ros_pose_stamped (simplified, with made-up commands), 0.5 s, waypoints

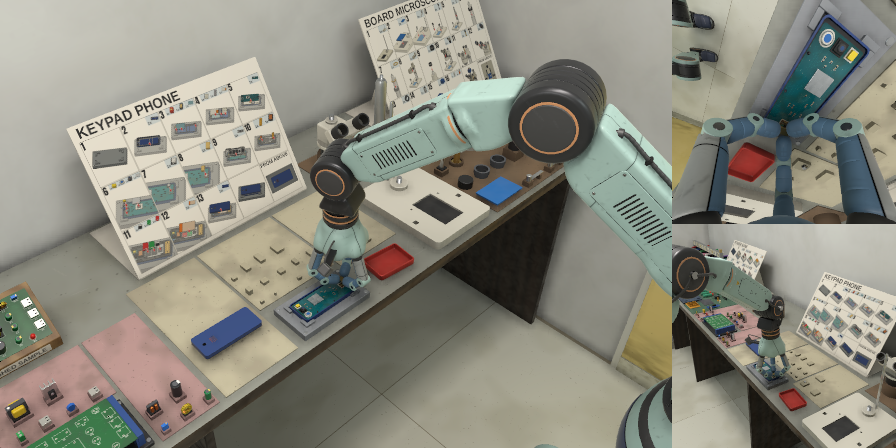R 554 -8 29, 1 -6 -100, 94 -34 3, 9, tips 0 -13 133, 11 6 134, -11 6 133. Camera 159 778 866, 36 -69 -63, -89 -46 0
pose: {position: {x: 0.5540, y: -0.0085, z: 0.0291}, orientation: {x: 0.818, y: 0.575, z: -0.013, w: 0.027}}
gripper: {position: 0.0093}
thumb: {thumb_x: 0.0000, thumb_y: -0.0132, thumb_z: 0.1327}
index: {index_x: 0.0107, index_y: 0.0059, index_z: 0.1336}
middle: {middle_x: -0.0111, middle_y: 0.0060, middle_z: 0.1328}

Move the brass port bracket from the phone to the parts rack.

pose: {position: {x: 0.5744, y: -0.1081, z: 0.0303}, orientation: {x: 0.818, y: 0.575, z: -0.013, w: 0.027}}
gripper: {position: 0.0000}
thumb: {thumb_x: 0.0000, thumb_y: -0.0110, thumb_z: 0.1314}
index: {index_x: 0.0052, index_y: 0.0026, index_z: 0.1300}
middle: {middle_x: -0.0060, middle_y: 0.0041, middle_z: 0.1288}
